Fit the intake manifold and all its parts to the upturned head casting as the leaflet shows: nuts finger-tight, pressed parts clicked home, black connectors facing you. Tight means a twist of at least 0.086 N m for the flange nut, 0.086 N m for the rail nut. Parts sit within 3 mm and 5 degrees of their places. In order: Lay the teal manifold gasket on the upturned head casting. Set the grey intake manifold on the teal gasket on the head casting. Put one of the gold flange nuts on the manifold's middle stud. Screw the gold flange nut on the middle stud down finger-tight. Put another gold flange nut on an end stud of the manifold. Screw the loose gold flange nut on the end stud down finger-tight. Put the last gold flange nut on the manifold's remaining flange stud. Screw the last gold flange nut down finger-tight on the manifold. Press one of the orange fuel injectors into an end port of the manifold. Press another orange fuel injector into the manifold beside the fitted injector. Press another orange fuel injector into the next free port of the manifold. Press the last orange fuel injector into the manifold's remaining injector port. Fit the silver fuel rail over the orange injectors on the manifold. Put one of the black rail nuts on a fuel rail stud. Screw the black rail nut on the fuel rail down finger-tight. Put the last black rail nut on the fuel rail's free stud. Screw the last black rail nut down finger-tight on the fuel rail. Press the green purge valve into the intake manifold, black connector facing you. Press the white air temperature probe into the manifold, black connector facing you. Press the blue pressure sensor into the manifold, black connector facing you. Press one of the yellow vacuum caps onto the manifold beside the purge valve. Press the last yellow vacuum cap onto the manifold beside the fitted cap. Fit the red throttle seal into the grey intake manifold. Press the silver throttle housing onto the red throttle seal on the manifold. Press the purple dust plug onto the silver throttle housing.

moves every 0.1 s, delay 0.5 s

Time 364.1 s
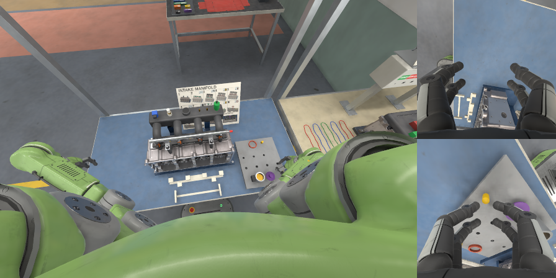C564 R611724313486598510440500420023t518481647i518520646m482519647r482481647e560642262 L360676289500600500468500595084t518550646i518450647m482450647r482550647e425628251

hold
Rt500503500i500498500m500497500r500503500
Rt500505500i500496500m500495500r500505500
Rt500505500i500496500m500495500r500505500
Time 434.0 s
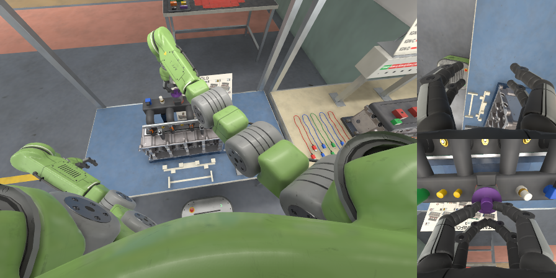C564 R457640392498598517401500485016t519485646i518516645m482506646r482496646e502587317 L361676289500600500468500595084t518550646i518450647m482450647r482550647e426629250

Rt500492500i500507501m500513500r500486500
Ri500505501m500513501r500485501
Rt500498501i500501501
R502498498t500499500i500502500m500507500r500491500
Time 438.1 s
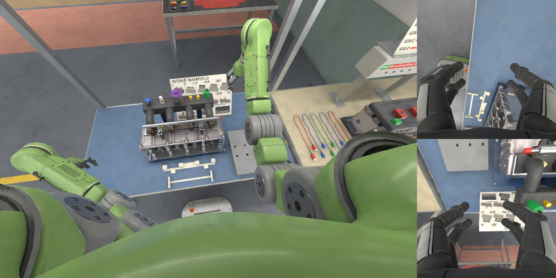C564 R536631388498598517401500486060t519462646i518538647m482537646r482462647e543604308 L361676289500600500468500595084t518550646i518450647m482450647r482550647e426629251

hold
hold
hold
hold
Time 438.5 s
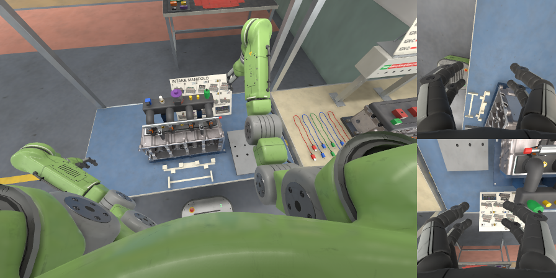C564 R536631388498598517401500486060t519462646i518538647m482537646r482462647e542604308 L361676289500600500468500595084t518550646i518450647m482450647r482550647e426629251

done
